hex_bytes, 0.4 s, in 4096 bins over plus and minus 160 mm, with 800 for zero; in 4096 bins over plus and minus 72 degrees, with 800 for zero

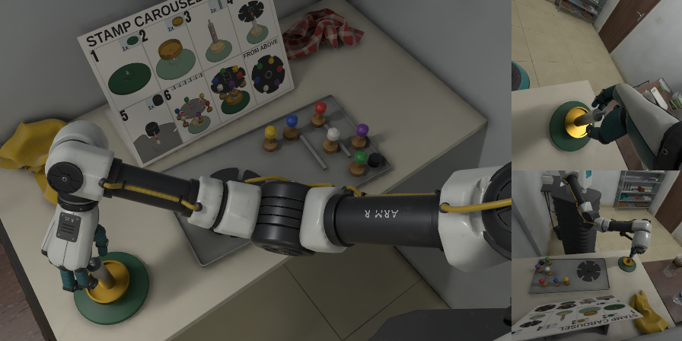R -259 762 273, 0 100 1, -28 1 -96, 37, tips 15 21 124, 24 73 126, 6 73 125, -10 40 66, -22 39 60. Base. Camera 885, 1 85 52, 100 -2 0

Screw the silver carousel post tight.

80180B7FE8018025F99BC800800800800800800800800800800800800800800800800800800
